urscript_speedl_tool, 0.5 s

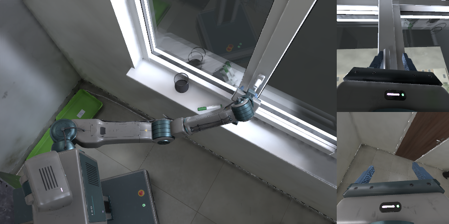R -5 994 -388, 64 66 -40, -26 -30 -92, 110. L 280 1210 510, 29 70 65, -85 -12 51, 55. Camera 1546, -6 94 33, 100 6 0

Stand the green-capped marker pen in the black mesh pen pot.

speedl(in_tool([0.000, 0.000, 0.001, 0.00, 0.00, 0.00]), a=5) # right
rq_move(0) # right
speedl(in_tool([0.024, -0.014, -0.075, 0.01, -0.01, 0.02]), a=5) # left
rq_move(128) # left
